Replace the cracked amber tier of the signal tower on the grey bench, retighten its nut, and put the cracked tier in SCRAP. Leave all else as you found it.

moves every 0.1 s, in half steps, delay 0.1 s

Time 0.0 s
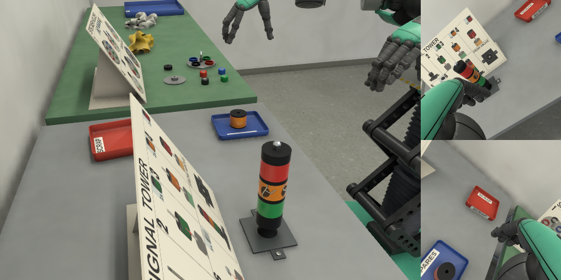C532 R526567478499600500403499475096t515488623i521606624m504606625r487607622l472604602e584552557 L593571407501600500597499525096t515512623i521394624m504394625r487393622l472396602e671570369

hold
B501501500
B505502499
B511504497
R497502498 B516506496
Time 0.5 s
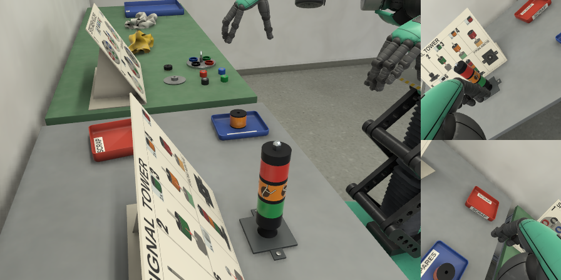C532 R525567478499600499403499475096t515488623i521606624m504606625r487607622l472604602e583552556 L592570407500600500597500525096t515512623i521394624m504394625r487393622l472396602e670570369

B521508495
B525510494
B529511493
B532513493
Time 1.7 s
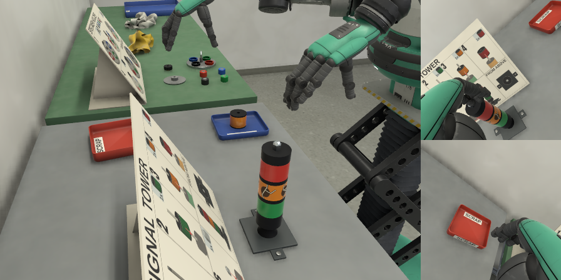C532 R486568462500600500402499482096t515488623i521606624m504606625r487607622l472604602e551552538 L547571387501600500598499518096t515512623i521394624m504394625r487393622l472396602e625570345

B532513493
B528512493
B524509494
B520507496
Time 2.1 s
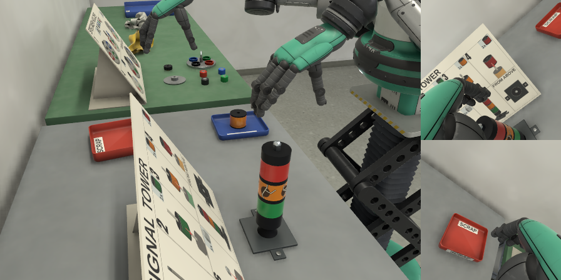C532 R473568458500600500401500484096t515488623i521606624m504606625r487607622l472604602e539552532 L533571381501600500599499516096t515512623i521394624m504394625r487393622l472396602e609570337

B515506497
B510504497
hold
hold
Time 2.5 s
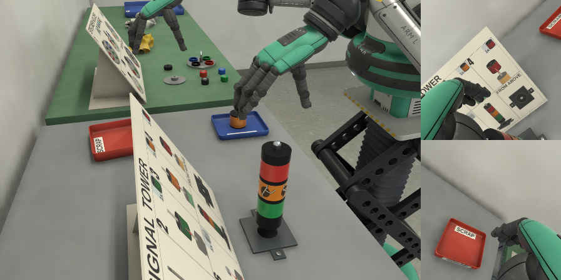C532 R468568457500600500401500485096t515488623i521606624m504606625r487607622l472604602e534552529 L527571379501600500599499515096t515512623i521394624m504394625r487393622l472396602e601570334

hold
hold
hold
hold
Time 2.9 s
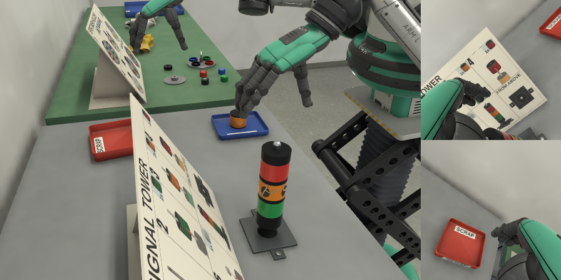C532 R469567457499600500401499485096t515488623i521606624m504606625r487607622l472604602e534552529 L527570380501600500599499515096t515512623i521394624m504394625r487393622l472396602e601570334

hold
hold
hold
R500508500e499492506 L500508500e497512501
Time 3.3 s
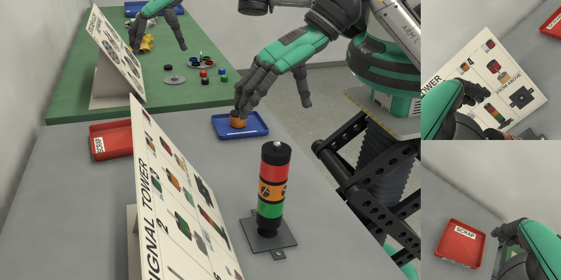C532 R469567457499600500401499485096t515488623i521606624m504606625r487607622l472604602e534552529 L527571380501600500599499515096t515512623i521394624m504394625r487393622l472396602e601570334

R498522499e499490513 L498522499e492528503
R497528501e498496514 L498528499e490536502
R499518502e500494511 L500518500e490528502
R502500501e501488507 L502502501
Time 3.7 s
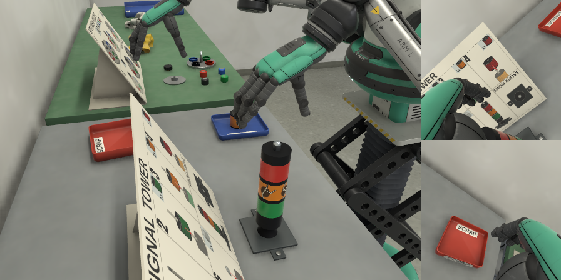C532 R468572457500600500401500485096t515488623i521606624m504606625r487607622l472604602e533551531 L527575379501600500599499515096t515512623i521394624m504394625r487393622l472396602e600575334

hold
hold
hold
L500502500
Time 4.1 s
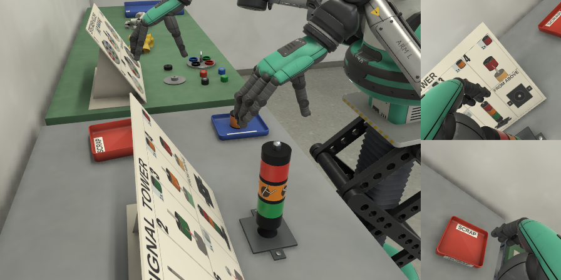C532 R469572457499600500401499485096t515488623i521606624m504606625r487607622l472604602e534549532 L527575379501600500599499515096t515512623i521394624m504394625r487393622l472396602e599577334

hold
Li499500500m500513500r500505501
Li496500500m500539491r500528499l501515506
Li495500500m501557468r501560478l505546502
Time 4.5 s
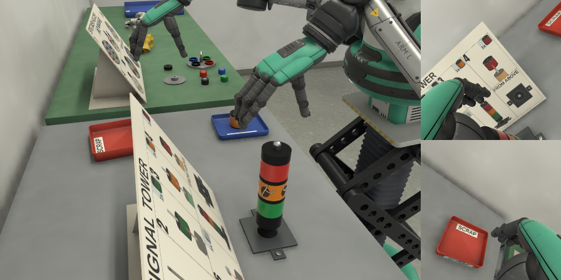C532 R468572457499600500401499485096t515488623i521606624m504606625r487607622l472604602e534549532 L527575379501600500599499515096t515512623i521394624m504401625r487396622l472396602e599577334

Li495500500m502547453r502560452l507564478
Lm502524459r504536447l506548454
Ll503521458
Ll500500478
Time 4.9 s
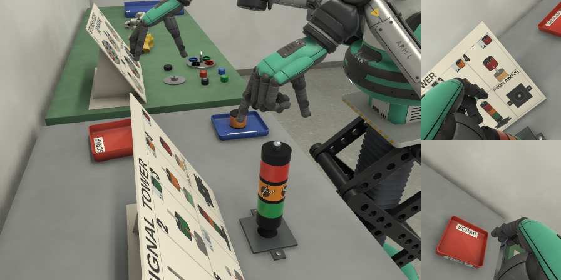C532 R468572457499600500401499485096t515488623i521606624m504606625r487607622l472604602e534549532 L527575379501600500599499515072t515512623i515395624m506456576r490460569l478462567e599577334

Ll501500496
Lr500500499l501500498
Ll501500498
Ri501500500m501500500r500484501l500495502
Ri502500500r500456492l502471507
Rm502500500r502437465l506442492 Ll500500499
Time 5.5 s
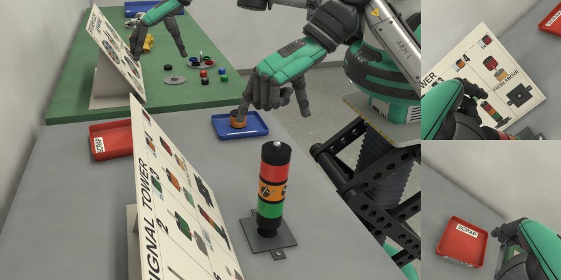C532 R468572457499600500401499485096t515488623i522605624m504606625r487598623l472601604e534549532 L527575379501600500599499515072t515512623i515395624m506456575r490460566l479461561e599577334

Ri502500500r503451448l507441464
Rr502477456l505465455
Rr501496479l501492465
Rl500500488
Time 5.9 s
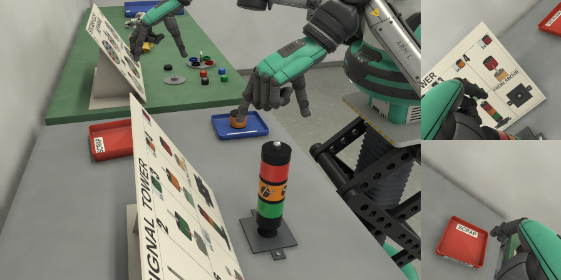C532 R468572457499600500401499485096t515488623i524605624m506606625r490540575l479538575e534549532 L527575379501600500599499515072t515512623i515395624m506456575r490460566l479461560e599577334

Rr500500498l501500498
R508498497500498500500t500505501i500492501m500495500r500501496l501500497 L502494496t500495502i500510502
R520496489500494500500t500510501i500486501m500489500 L501484487t500490502i500516502e514478489
R539490476501486498500t500508501i500491501m500488500 L502476472499502502500t500489501i500516501e530466483
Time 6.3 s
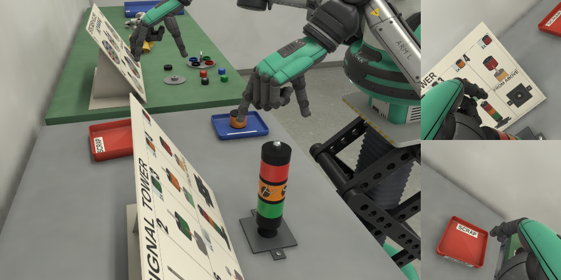C532 R469572457500600500401499484096t515489623i524604625m506605625r490540568l479539562e534549532 L527575379501600500599499515070t515512623i515397624m506456575r490460566l479461560e599577334

R562484464501478498500t500506500i500496500m500495500 L505472454t500488500i500511500e539470482
R582484456500472500500t500505500i500498500m500495500 L506478448t500490500i500511500
R590486451500470500500t500510501i500495500m500496500r500500499 L505492456500502500500t500489500i500512500
R592486447500468500500t500502500i500500499m500499500r500500501 L502500472t500488500i500511500
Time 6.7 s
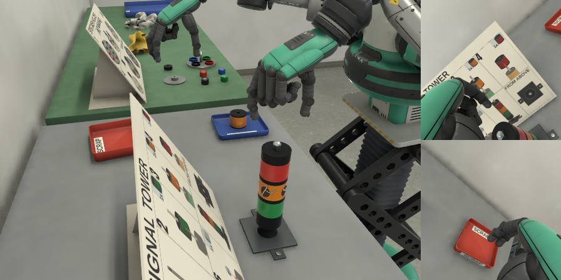C532 R482569450500600500405500470080t515499624i524593626m506595625r490540566l479539559e534549533 L528570371500600500599500514047t515497625i515415626m506456575r490460566l479461560e606571331

R593488445500468500500t500510500i500497500m500496500r500500499 Lt500490500i500512500
R595492446499468497500t500498500i500501500m501500500r500500501 L501500498t500491500i500505500
R595496446499466497500t500498500m500499500 L500500500t500491500i500505500
R592498447501466498500m500501500 Lt500491500
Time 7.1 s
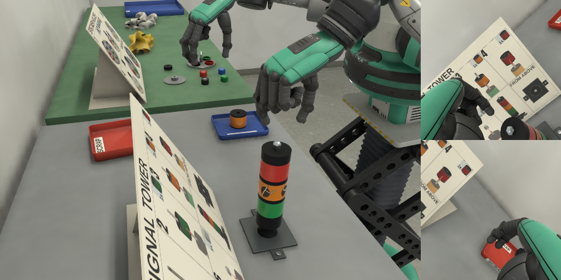C532 R502567438499600500415499448069t515507625i524590625m506591625r490540566l479539559e534548531 L528570367500600500599500514027t515485625i515429626m506456575r490460566l479461560e610569330

R588500450501470498500i500501500 Lt500494499i501512498m500500499r500500499l500500499
R576502458498474499500 Lt500499500i500502500r500499500
R553502469498482499500 Lt500496499i500503499
R532502484500490500500 Lt499499500i499495501
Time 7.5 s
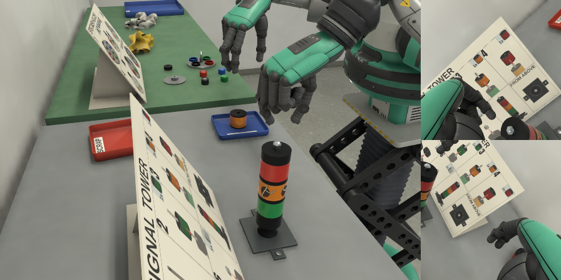C532 R523567427499600500430500428074t515502625i524592626m506592625r490540566l479539559e532548525 L528570367500600500599500514016t515477624i516435625m506456574r490460566l478461559e610569330

R514500493500494500500 Lt500498500m500500501
hold
Li500499500
hold
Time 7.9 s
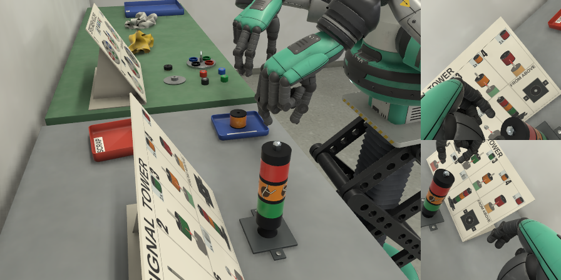C532 R525567425499600500433500426075t515502625i524592626m506592625r490540566l479539559e532548524 L528570367500600500599500514016t515475624i515432626m506456574r490459566l478461559e610569330

R500500500 L500500500500508500500
L500500500500522500500
L501504498500542500500
L502506501500568500500
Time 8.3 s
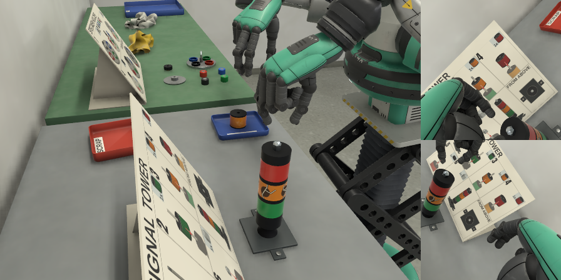C532 R525567425499600500433500426075t515502625i524592626m506592625r490540566l479539559e532548524 L528570367500600500600500502016t515475624i515431626m506456575r490459566l478461559e611569330

L502508501500588500500
L500508500500598500500e466536513
L498508499500604500500e441536519
L497510501500606500500e432520520
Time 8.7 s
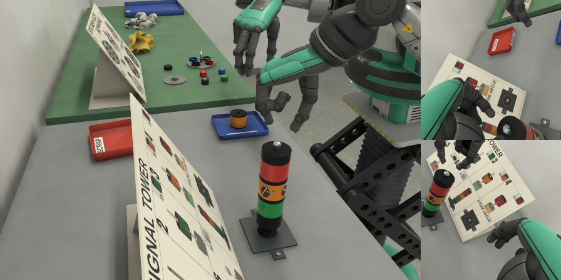C532 R526567425499600500433500426075t515502625i524592626m506592625r490540566l479539559e532548524 L528572367500600500579500439016t515475624i515431626m506456575r490459566l478461559e610574331

L499510502500606500500e440488512
L501510503498606499500e446464508
L502508501499596502500e450458508
L500506500499576502500e458464510
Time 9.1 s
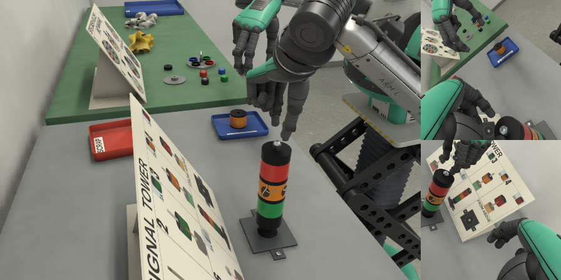C532 R525567425499600500433500426075t515502625i524592626m506592625r490540566l479539559e532548524 L528574367500600500504500400016t515475624i515431626m506456575r490459566l478461559e594571334

L500506500500562500500e468464508
L499506502498558499500e481448503
L499508502498554499500e489432500
L500506500500552500500e490424502
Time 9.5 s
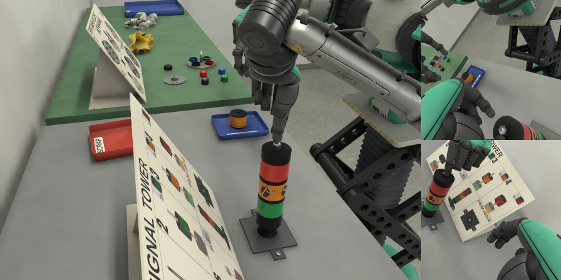C532 R525568425499600500433500426075t515502625i524592626m506592625r490540566l479539559e532548524 L528576367500600500464500407016t515475624i515431626m506456575r490459566l478461559e589563335

L500508500500550500500e495426506
L502518501500544500500e494440508
L502526501500536500500e490462508
L500528500498522499500e490484507
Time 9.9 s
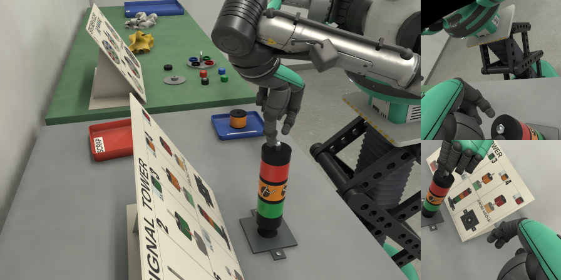C532 R525568425499600500433500426075t515502625i524592626m506592625r490540566l479539559e532547524 L528579367500600500434500425016t515475624i515431626m506456575r490459566l478461559e588548336

L498522499e502496501
L501512498
L503508499500500500500
hold
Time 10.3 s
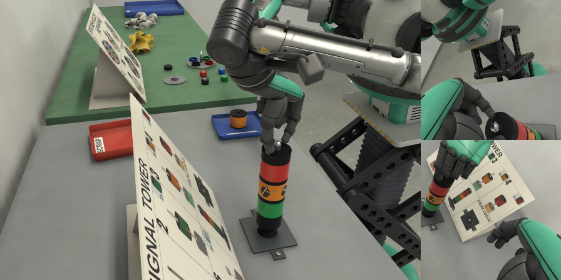C532 R526567425499600500433500426075t515502625i524592626m506592625r490540566l479539559e532548524 L528582367500600500429500430017t515475624i515431625m506456575r490459566l478461559e587546337

hold
L498502499t500498500i500502500
L498498499t500496500i500505500
Lt500496500i500501500
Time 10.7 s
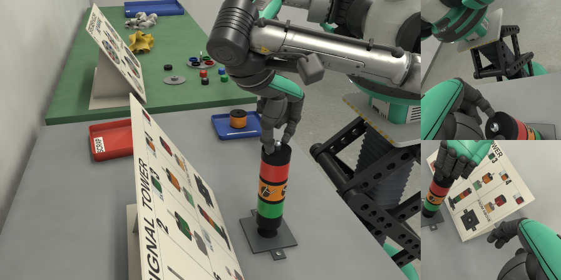C532 R525568425499600500433500426075t515502625i524592626m506592625r490540566l479539559e532548524 L528582367500600500429500430016t515474624i515431626m506456575r490459566l478461559e587546337

L500498500t500496500
Lt500496500
L500498500500498500500
L500500500500484500500t500497500
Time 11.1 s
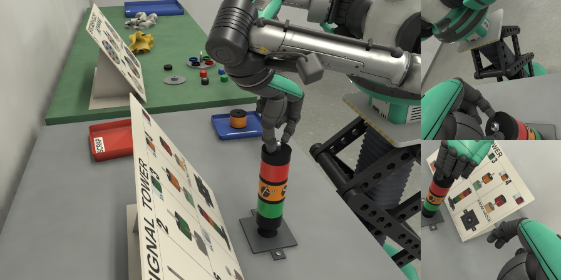C532 R525567425499600500433500426075t515502625i524592626m506592625r490540566l479539559e532548524 L528582367500600500429500429010t515469624i515432626m506456575r490459566l478461559e587546337

L500500500500468500500t500497500
L500500500500458500500t500497500
L502500501502452501500t500499500
L502498501502448501500t501495498i501508498m500500499r500500499
